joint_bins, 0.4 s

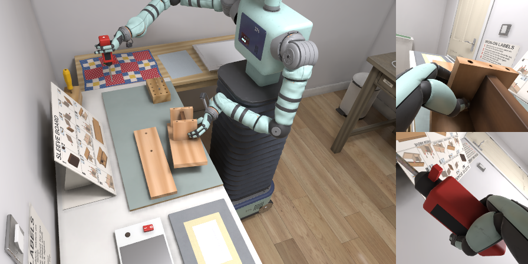R joints 66 65 -70 92 -18 -19 31, 669 -243 1187, 97 -22 -12, 22 97 2, 16, tips 13 27 101, 18 69 109, 3 42 101. L joints 8 16 -55 104 80 113 -64, 408 136 945, 91 -7 -41, -16 -97 -18, 11, tips 8 -35 102, 17 -57 105, 4 -59 105. Torso joints 369. Base. Camera 803 979 1867, -33 -63 -70, -91 42 5

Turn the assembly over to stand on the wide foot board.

128 128 128 128 128 128 128 2 128 128 128 128 128 128 128 128 128 128 118 134 122 126 135 129 1 128 128 128 128 128 128 128 128 128 128 128 128 128
